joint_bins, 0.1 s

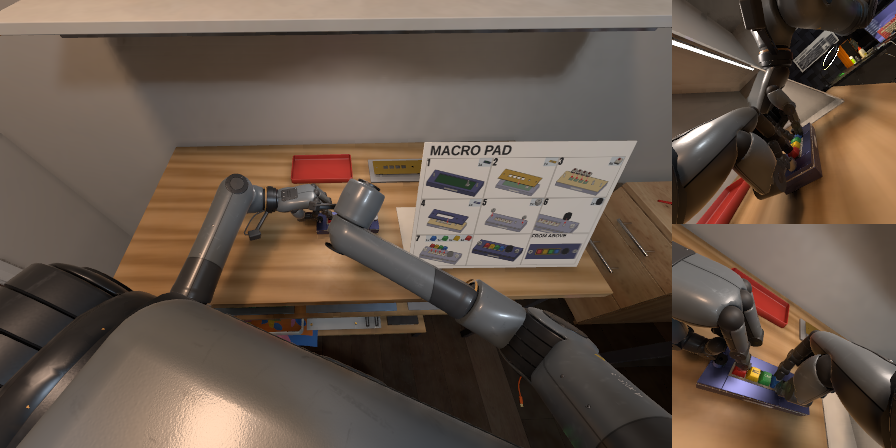R joints 42 12 -69 96 7 -83 73, 502 129 42, 0 1 -100, 99 16 1, 0, tips 15 39 123, 24 54 125, 6 44 67, -13 40 59. L joints -10 17 11 113 86 -71 -67, 480 202 38, 32 -51 -80, -41 68 -61, 0, tips 23 -44 81, 24 -58 127, 6 -44 75, -13 -41 67. Torso joints 633. Head 22 56. Camera 114 26 596, 52 21 -83, 37 -93 0

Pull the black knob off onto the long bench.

128 128 128 128 128 128 128 1 128 128 128 128 128 128 128 128 128 128 128 128 128 128 128 128 128 128 128 0 128 128 128 128 129 127 128 128 128 128 128 128 128 128 128
